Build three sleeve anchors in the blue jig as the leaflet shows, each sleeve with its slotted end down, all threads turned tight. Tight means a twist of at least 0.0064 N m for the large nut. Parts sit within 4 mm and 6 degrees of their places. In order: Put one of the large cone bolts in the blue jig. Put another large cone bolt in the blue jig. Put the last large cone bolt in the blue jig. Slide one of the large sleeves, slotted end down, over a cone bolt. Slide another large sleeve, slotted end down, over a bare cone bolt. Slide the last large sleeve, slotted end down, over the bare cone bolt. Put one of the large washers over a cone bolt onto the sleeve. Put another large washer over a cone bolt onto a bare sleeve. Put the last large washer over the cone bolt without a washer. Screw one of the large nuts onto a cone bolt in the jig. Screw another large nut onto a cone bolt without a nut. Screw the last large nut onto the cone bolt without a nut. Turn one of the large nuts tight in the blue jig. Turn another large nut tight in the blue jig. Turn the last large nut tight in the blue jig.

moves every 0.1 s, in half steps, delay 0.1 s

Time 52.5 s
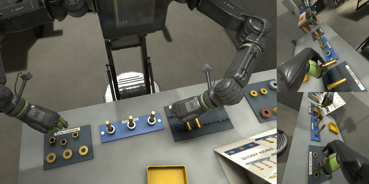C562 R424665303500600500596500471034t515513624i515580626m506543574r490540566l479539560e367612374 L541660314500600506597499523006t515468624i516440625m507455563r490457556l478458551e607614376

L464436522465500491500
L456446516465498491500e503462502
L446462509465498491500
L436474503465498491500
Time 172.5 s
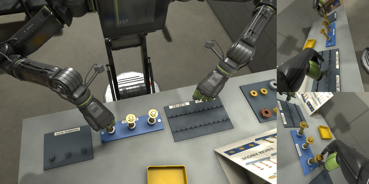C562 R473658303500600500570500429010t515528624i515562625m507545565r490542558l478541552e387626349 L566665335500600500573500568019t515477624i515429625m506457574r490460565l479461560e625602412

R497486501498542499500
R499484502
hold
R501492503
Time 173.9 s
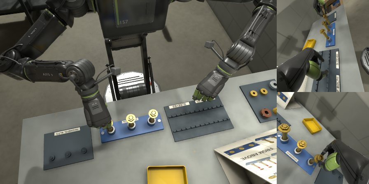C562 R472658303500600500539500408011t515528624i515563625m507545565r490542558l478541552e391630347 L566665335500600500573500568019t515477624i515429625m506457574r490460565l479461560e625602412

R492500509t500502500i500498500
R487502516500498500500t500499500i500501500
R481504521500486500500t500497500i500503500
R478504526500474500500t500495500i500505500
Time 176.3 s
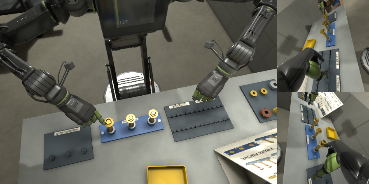C562 R455660310500600500591500458072t515488623i514607623m507543574r490540566l479539559e374621363 L565665335500600500573500568019t515477624i515429625m506457574r490460565l479461560e625602412

R524500526i501499500
R533500512
R531498494
R525498481
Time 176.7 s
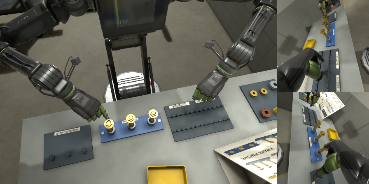C562 R461660314500600500591500458070t515488623i515602625m507543574r490540566l479539559e375621363 L566665335500600500573500568019t515477624i515429625m506457574r490460565l479461560e625602412

R509498472
R496500471i500505498
R478500478i499506498
R467500485i497506498
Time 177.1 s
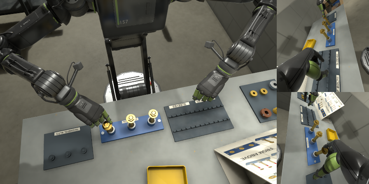C562 R463660308500600501591500458070t515488623i518603625m507543574r490540566l479539559e378624358 L566665336500600500573500568019t515477624i515429625m506457574r490460565l479461560e625602412

R461500498i497504498
R462500510i494499500
R472498520i492496501
R485498526i490495501
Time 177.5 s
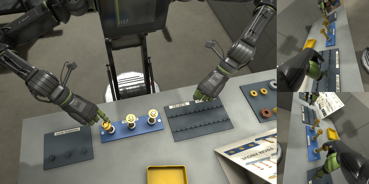C562 R457660310500600500591500459074t515488623i521611622m507543574r490540566l479539559e375622362 L566665336500600500573500569019t515477624i515429625m506457574r490460565l479461560e625602412

R507500522i491495501
R524500514i494496501
R533498501i500499501e517510475
R531498487i503501500
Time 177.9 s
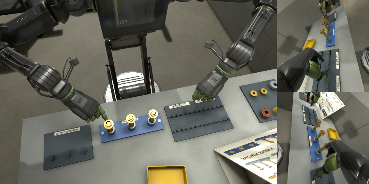C562 R459661313500600500591500458071t515488623i512604624m507543574r490540566l479539559e374621364 L565665335500600500573500568019t515477624i515429625m506457574r490460565l479461560e625602412

R518498476i503502500
R503496471
R486498471i500503499
R472500481
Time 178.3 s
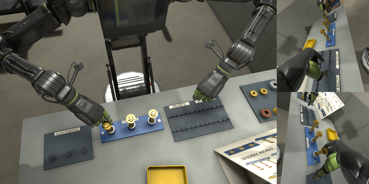C562 R463660308500600500591500458072t515488623i516606624m507543574r490540566l479539559e378624358 L566665335500600500573500568019t515477624i515429625m506457574r490460565l479461560e625603412

R465502498
R466500515i499497501
R479498532
R494500537i500498501
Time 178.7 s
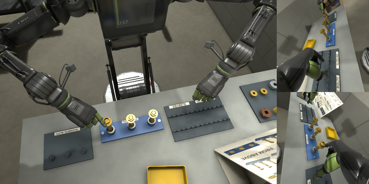C562 R456661308500600500590500457072t515488623i515606623m507543574r490540566l479539559e375622362 L566665335500600500573500568019t515477624i515429625m506457574r490460565l479461560e625603412

R511500534
R524498526
R532498509i500501500
R533498491
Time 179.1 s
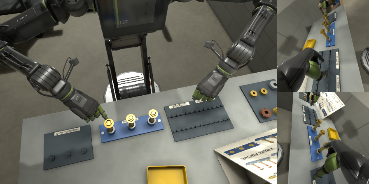C562 R459661314500600500591500457071t515488623i515604624m507543574r490540566l479539559e374621364 L566665335500600500573500568019t515477624i515429625m506457574r490460565l479461560e625603412

R523496477
R510496471
R493496471
R480498477
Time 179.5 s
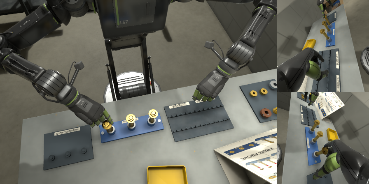C562 R463661309500600501591500458072t515488623i515606624m507543574r490540566l479539559e378624359 L566665335500600500573500568019t515477624i515429625m506457574r490460565l479461560e625603412

R482498488
R491500496
hold
hold
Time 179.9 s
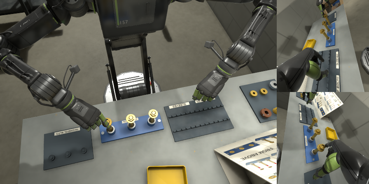C562 R460661306500600500591500458072t515488623i515606623m507543574r490540566l479539559e378624359 L566665335500600500573500568019t515477624i515429625m506457574r490460565l479461560e625603412

hold
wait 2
R501496503
hold
R501498503
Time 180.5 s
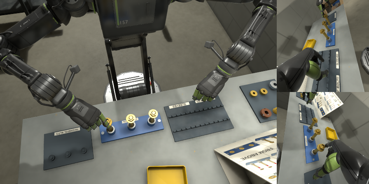C562 R460661306500600500591500458072t515488623i515606624m507543574r490540566l479539559e378624359 L566665335500600500573500568019t515477624i515429625m506457574r490460565l479461560e625603412

hold
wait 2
R486494507
R474492514
R474494524
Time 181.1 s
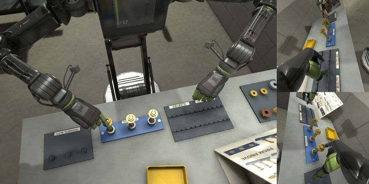C562 R459661306500600500591500458072t515488623i515606623m507543574r490540566l479539559e377624359 L566665335500600500573500568019t515477624i515429625m506457574r490460565l479461560e625603412

R485498533
R503500536
R519500529i501500500
R532500514
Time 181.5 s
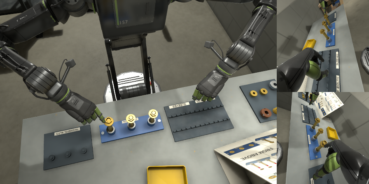C562 R456660312500600500590500457071t515488623i514605624m507543574r490540566l479539559e373620365 L565665335500600500573500568019t515477624i515429625m506457574r490460565l479461560e625603412

R534500499
R527498482
R513498473
R497498469
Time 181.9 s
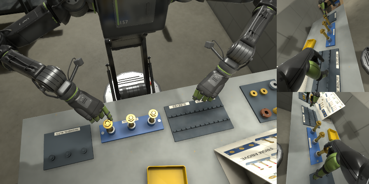C562 R463661312500600500591500458071t515488623i516605624m507543574r490540566l479539559e377624360 L566665335500600500573500568019t515477624i515429625m506457574r490460565l479461560e625603412

R482498473
R470498487
R466500501
R472500517i499498501
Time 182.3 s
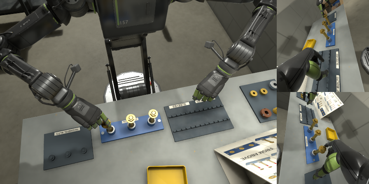C562 R460661307500600500591500458072t515488623i515607623m507543574r490540566l479539559e378624359 L566665335500600500573500568019t515477624i515429625m506457574r490460565l479461560e625603412

R482500531
R498498535
R514498533i501499500
R527498521
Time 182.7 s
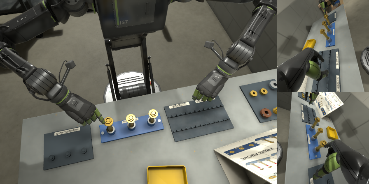C562 R456661311500600500590500457071t515488623i514605624m507543574r490540566l479539559e374621364 L566665335500600500573500568019t515477624i515429625m506457574r490460565l479461560e625603412

R533496505i501501500e516508477
R530496491
R520498477
R504498469
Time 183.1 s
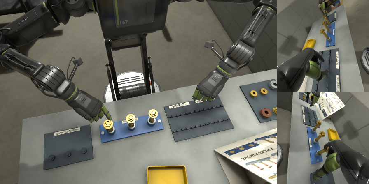C562 R462661313500600500591500458072t515488623i516605624m507543574r490540566l479539559e376623361 L566665335500600500573500568019t515477624i515429625m506457574r490460565l479461560e625603412

R490498469
R475498481i499500500
R467498495
R468498512
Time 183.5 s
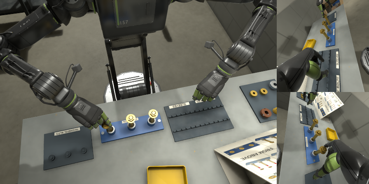C562 R461661307500600500591500458072t515488623i516607623m507543574r490540566l479539559e378624359 L566665335500600500573500568019t515477624i515429625m506457574r490460565l479461560e625603412

R475500527
R489498534
R507498536
R522498524i501500500
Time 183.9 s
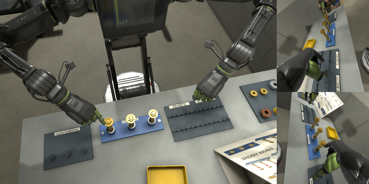C562 R456661311500600500590500457072t515488623i514606624m507543574r490540566l479539559e374620364 L566665335500600500573500568019t515477624i515429625m506457574r490460565l479461560e625603412

R531498511
R532498495
R528498483
R512498475
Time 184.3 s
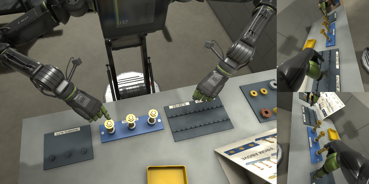C562 R461661313500600500591500458070t515488623i515603625m507543574r490540566l479539559e376623361 L566665335500600500573500568019t515477624i515429625m506457574r490460565l479461560e625603412

R496498471
R479498474i499504499
R470498484
R464498503i498501499
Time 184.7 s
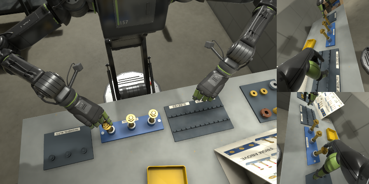C562 R462661307500600501591500458072t515488623i517606624m507543574r490540566l479539559e378624358 L566665335500600500573500568019t515477624i515429625m506457574r490460565l479461560e625603412

R464498517i497496501
R480500530i498494502
R494502537i499490504
R514504533i501488505
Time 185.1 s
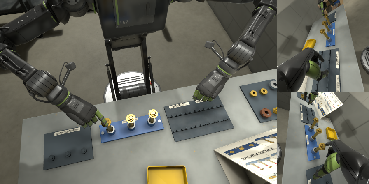C562 R457660309501600500591499458076t515488623i513614620m507543574r490540566l479539559e374621363 L566665335500600500573500568019t515477624i515429625m506457574r490460565l479461560e625603412

R526504522i502489505
R533508505i503489504
R531510490i504491504
R519512479
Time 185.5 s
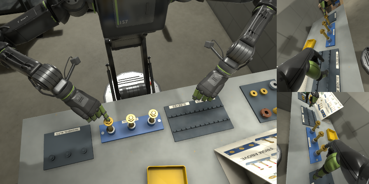C562 R461659313502600499590498457071t515488623i512605623m507543574r490540566l479539559e375622362 L566665335500600500573500568019t515477624i515429625m506457574r490460565l479461560e625603412

R502514475504498505500i504498501
R484514477i504500500
R472514484i503501500
R466512497i501500500
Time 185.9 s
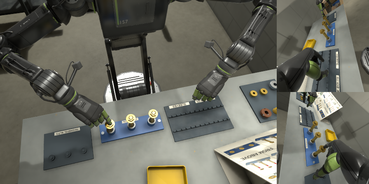C562 R462659308502600499591497458070t515488623i517602625m507543574r490540566l479539559e378624359 L566665336500600500573500568019t515477624i515429625m506457574r490460565l479461560e625603412

R464512510i499499500
R475512527
R486508536i498495501
R489502541i499493502
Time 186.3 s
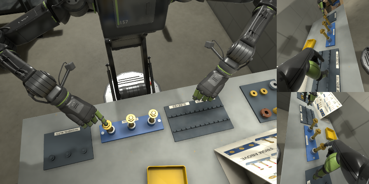C562 R457660309502600499591498458073t515488623i517609622m507543574r490540566l479539559e374622363 L566665335500600500573500568019t515477624i515429625m506457574r490460565l479461560e625603412

R489494541i499492503
R493472529i500491503
R497452512i500497501
R498462503i500503499
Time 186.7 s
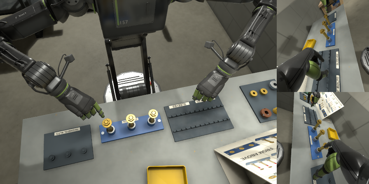C562 R455657316500600500591499458070t515488623i515602625m507543574r490540566l479539559e371618368 L566665335500600500573500568019t515477624i515429625m506457574r490460565l479461560e625603412

Ri500505499
hold
R501498503
hold
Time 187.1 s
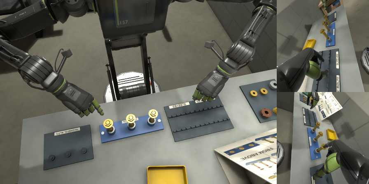C562 R455653316500600500591500458072t515488623i515606624m507543574r490540566l479539559e372617367 L566665335500600500573500568019t515477624i515429625m506457574r490460565l479461560e625603412

hold
hold
hold
hold
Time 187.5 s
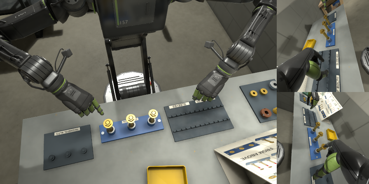C562 R455653316500600500591500458072t515488623i515606624m507543574r490540566l479539559e372617367 L566665335500600500573500568019t515477624i515429625m506457574r490460565l479461560e625603412

hold
hold
Rm500500502
Ri503500500m499502516
Ri506500500m498517537
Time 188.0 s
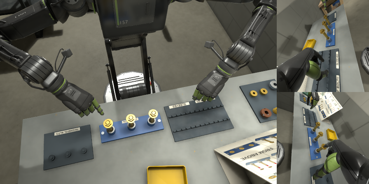C562 R455653316500600500591500458071t515488623i516606624m506543576r490540566l479539559e372617367 L566665335500600500573500568019t515477624i515429625m506457574r490460565l479461560e625603412

Ri507501500m499549546
Ri505501500m501557531
Rm502539511
Rm501520500
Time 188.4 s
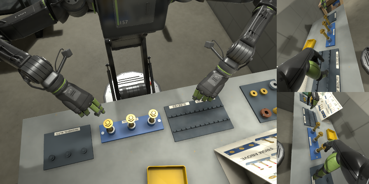C562 R455653316500600500591500458096t515488623i523606624m506594626r490540566l479539559e372617367 L566665335500600500573500568019t515477624i515429625m506457574r490460565l479461560e625603412

hold
Rt500502501i500497501m500497500
R512498493500474500500t500512501i500484501m500487500e516510477
R528498483500436500500e543530440
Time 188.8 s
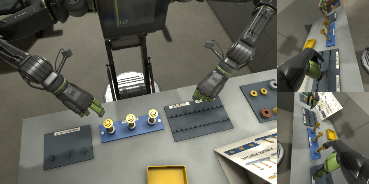C562 R455653316500600500591500460096t515489623i523604625m506602625r490540566l479539559e372617367 L566665335500600500573500568019t515477624i515429625m506457574r490460565l479461560e625603412

R541496475500414500500t500513501i500488500m500488500
R545496472500410500500i500488500m500488500
R544492474498410499500t500506499i500487500m500488500
R543494476498410499500t500509499i500495500m500495500
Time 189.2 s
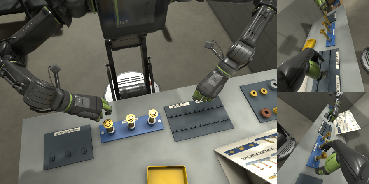C562 R464652310500600500598500521065t515504625i523583625m506585625r490540566l479539559e385625351 L566665335500600500573500568019t515477624i515429625m506457574r490460565l479461560e625603412

R539496478500414500500t500510500i500496500m500495500
R538500480499422502500t500499500i500499500m500499500e598486436
R526510486499446502500t501508500i500492500m500493499r500500498l500500499e563478460
R512522493497472501500t500504500i500499500m500498500r499500500l501500500e528488483
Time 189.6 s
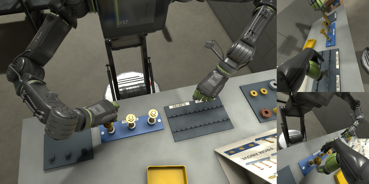C562 R472652305500600500569500573053t515510625i523578625m506579625r490540566l479539559e406626335 L566665335500600500573500568019t515477624i515429625m506457574r490460565l479461560e625602412

R500532500498490499500e508504498
R496534502t500501500r500500501l500500501e501512503
R496524502
R499510502
